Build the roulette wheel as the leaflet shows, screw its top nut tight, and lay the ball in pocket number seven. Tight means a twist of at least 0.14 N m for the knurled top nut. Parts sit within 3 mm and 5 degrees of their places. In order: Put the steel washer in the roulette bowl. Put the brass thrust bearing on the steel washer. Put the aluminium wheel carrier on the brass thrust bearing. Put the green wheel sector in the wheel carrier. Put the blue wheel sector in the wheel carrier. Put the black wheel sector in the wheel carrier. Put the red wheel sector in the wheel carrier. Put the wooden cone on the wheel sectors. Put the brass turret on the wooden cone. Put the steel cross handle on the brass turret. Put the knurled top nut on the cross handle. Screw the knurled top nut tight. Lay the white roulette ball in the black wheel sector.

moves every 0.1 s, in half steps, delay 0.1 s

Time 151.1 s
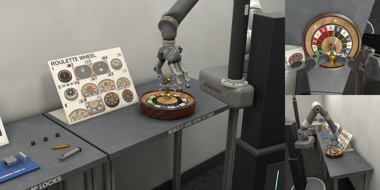C520 R535637673501600499573499431019t500476657i530595676m500519659r470595676e599495657

R500510500r500499500
R500508498
R500508500
R502508502
R502506500
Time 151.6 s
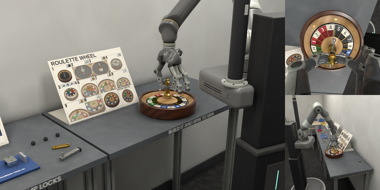C520 R534640673500600498573499431019t500477657i530595676m500519660r470594676e598496659

hold
R500504500
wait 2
R500504500500522500500
R500504500500550500500
R500504498500576500500
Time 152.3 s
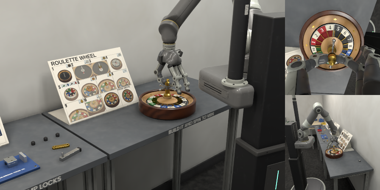C520 R535641673500600498568498427019t500477657i530595676m500519659r470594676e597497660

R500504498502596502500
R500502500502606500500
R500502500500608500500
R500504500500608502500
R500502500500608500500
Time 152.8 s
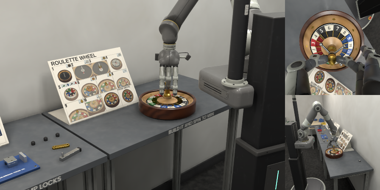C520 R534641673498600499487498401019t500477657i530595676m500519659r470594676e591493653

R500502500500608500500
R500502500500608500500
R500502502500606500500
R500502502500606500500
R500502502502608500500
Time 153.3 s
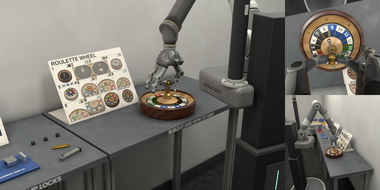C520 R534641673498600501408498460019t500477657i530595676m500519659r470594676e584490645

R500502502502608498500
R500502502500606500500
R502502502500606500500
R502502502500608500500
R502502502500608500500
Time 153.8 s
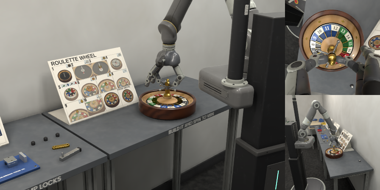C520 R534641674500600503418498558019t500477657i530595676m500519660r470594676e577489638

R502502502500606500500
R502502502500606500500
R502502500500606500500
R502502500498606500500
R502502500498606500500
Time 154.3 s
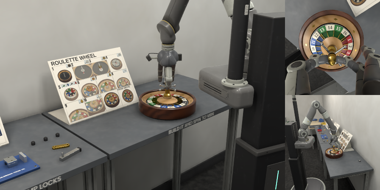C520 R534641674502600502507498600019t500477657i530595676m500519660r470594676e570489632

R502502500500606500500
R502502500500606500500
R502502498500606502500
R502502498500606502500
R502502498500606500500
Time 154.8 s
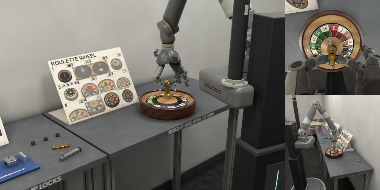C520 R535641674502600499589499545019t500477657i530595676m500519659r470594676e563490627

R502502498500604500500
R502502498500606500500
R500502498500606500500
R500502498500606502500
R500502498500606502500
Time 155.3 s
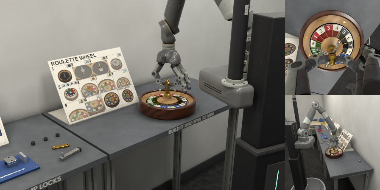C520 R535641673501600498585498448019t500477657i530595676m500519659r470594676e556493620

R500502498500602500500
R500502498500582500500e464520463
R500502498500558500500e462524461
R500502500500532500500
hold
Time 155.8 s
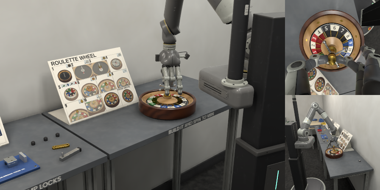C520 R534641673499600498517498402019t500477657i530595676m500518659r470594676e547497611

hold
Rt500510496m500483492
Rt500503499m500494498e493504491
Rt500499500m500501500
Rt500498500m500502500
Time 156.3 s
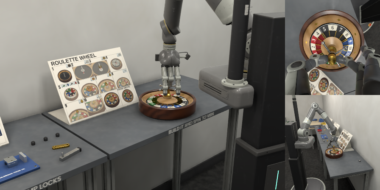C520 R534641673498600498513498401019t500476657i530595676m500519660r470594676e546498609

Rt500497500m500503500
Rt500496500m500503500
Rt500495500i500514492m500506500r500514493
Rt500497500i500520489m500504500r500517491
Rt500499501i500520488r500520488
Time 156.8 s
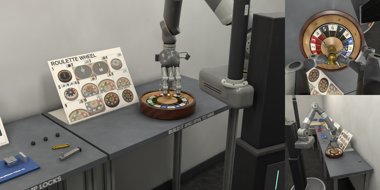C520 R534641673499600498513499401029t500472657i530598675m500524660r470597675e546499609

Ri500516489m500501500r500514490
Ri500511492r500511492e495502495
Ri500507494r500508494
Re490506489
Ri500503497r500504497e486508486
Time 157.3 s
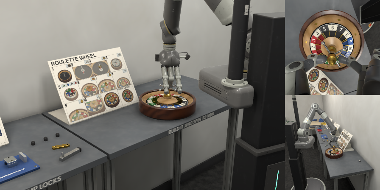C520 R534641673499600498513498401033t500471658i530623659m500526660r470621660e545499608

R500498500
R500492500500498500500e496502486
R502484500500494500500e499500482
R500482498500480500500
R500482500500464500500
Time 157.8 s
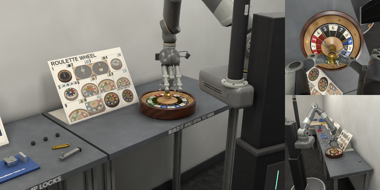C520 R535639673499600498516498401033t500471658i530622659m500527660r470625657e543500605

R500482502500456500500
R500482502500456500500
R500484500500466500500
R500490498500478500500
R500496500500488500500
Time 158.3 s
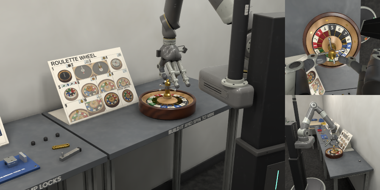C520 R534635673499600498550499413033t500471658i530622659m500527660r470625657e549495606

hold
R500500500
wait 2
Rt500493508m500508507
Rt500474518m500527517
Rt500451519m500549518
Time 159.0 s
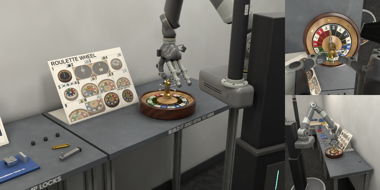C520 R534634673499600498554499416036t500469660i530622659m500528662r470625657e550495607

Rt500449510m500553509
Rt500465502
Rt500483498m500517498
Rt500490498m500505499
hold
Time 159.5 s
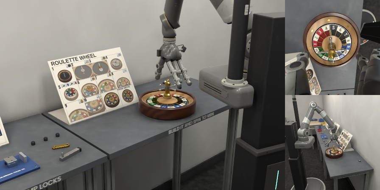C520 R534634673499600498554499416152t500413678i530622659m500589678r470625657e550495607

R500500500500496500500t500501499i500502498m500496500
R500500500500478500500t500511499m500488500
R500500500500454500500m500488500
R502500502500424500500t500509499i500503497m500489500
R502500502500402500500t500508499m500489499
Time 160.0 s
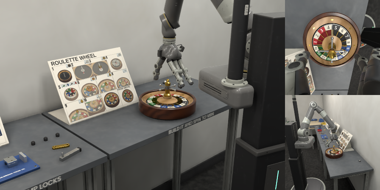C520 R534634673500600498568499427139t500418677i530621660m500580679r470625657e552494608

R500500502500394500500t500507500m500489500
R500502502502392500500t500507500m500489500
R500502500502392500500t500507500m500488500
R500500500500394500500t500507500m500489500
R500500502500394500500t500508500m500489500
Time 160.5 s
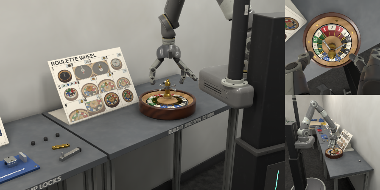C520 R535635673502600499598499519111t500428676i530621660m500563678r470625657e560490616

R500500502500392500500t500508500m500488500
R500500500500392500500t500509500m500488500
R500500500498394500500t500509500m500488500
R500502500498394500500t500510500m500488500
R500502500500394500500t500510500m500488500
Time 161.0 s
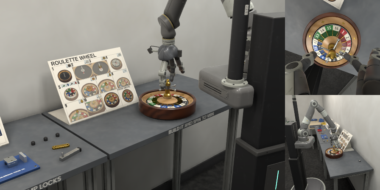C520 R534635674501600501533499594083t500439676i530621660m500545678r470625657e567487623

R500500500500392500500t500509500m500488500
R500500500500392500500t500510500m500489500
R500502500500394500500t500511500m500494500
R500502500498394500500t500512500m500496500
R500500500498392498500t500512500
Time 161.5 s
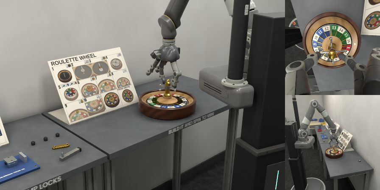C520 R534635674500600502435499576052t500453676i530621660m500528678r470625657e573487628

R500500500500392500500t500513500
R500502498500392500500t500502499m500498499
R500502498500392500500t500506498i500502498m500490497r500498502
R500502500500392498500t500505499i500504496m500500499r500499500
R502500500500394498500t500506499i500503497m500496499
